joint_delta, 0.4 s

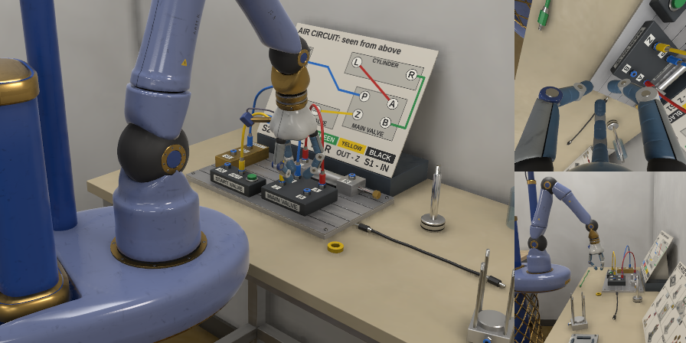R joints -15 11 4 131 3 30 -3, 403 123 135, 13 8 -99, 93 33 15, 26, tips 0 -21 146, 18 10 147, -18 10 146. Torso joints 580. Base. Camera -334 -1049 731, 44 80 -40, 87 -48 0

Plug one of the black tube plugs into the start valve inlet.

R520578444393513656626501t500500500i500499499m500500500 B500500500
